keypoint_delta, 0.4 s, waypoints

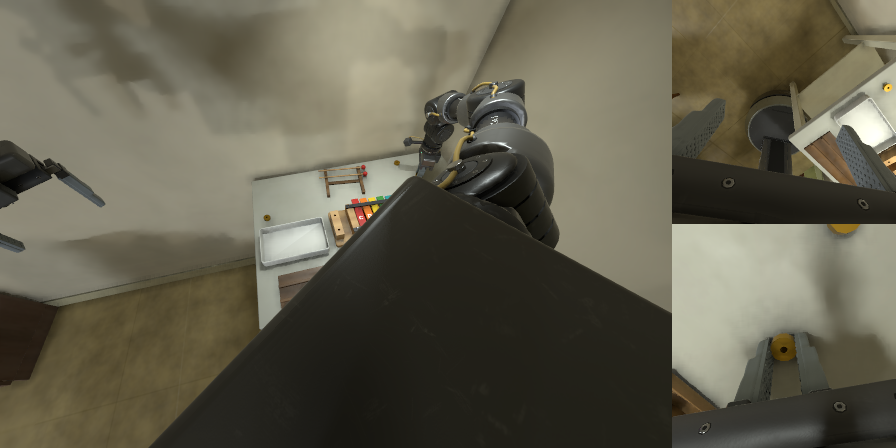R 344 669 674, 0 100 0, 18 0 98, 23. L -473 316 209, 0 100 0, 66 0 75, 110. Base. Head -49 57. Camera 689, 0 84 54, 100 0 0

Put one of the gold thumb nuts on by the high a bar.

R499491500503501503501501493 L500500500 B500500500 E501500
